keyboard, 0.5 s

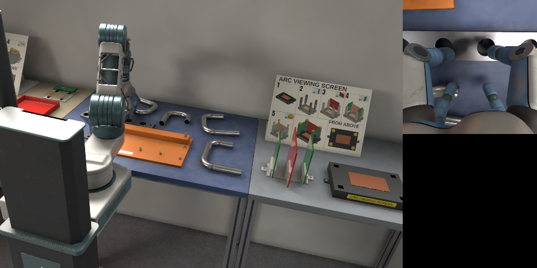R -293 802 1534, 0 100 0, -53 0 85, 78, tips 0 -48 157, 52 0 158, 0 50 157, -49 0 157. Base. Camera 1695, 5 50 86, 100 -9 0

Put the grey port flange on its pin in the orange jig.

> d1 r4 s1 z2 thumb 0 -2 0 index -7 0 -1
